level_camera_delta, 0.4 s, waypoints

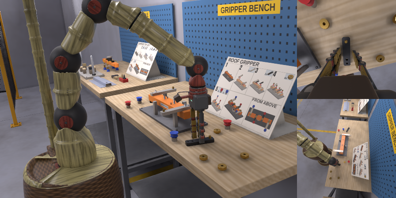R 161 489 1062, 0 100 0, 17 0 -99, 41. Base. Camera 521, -2 29 96, 100 8 0

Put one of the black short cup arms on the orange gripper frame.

R500508499500500500500 B500500500
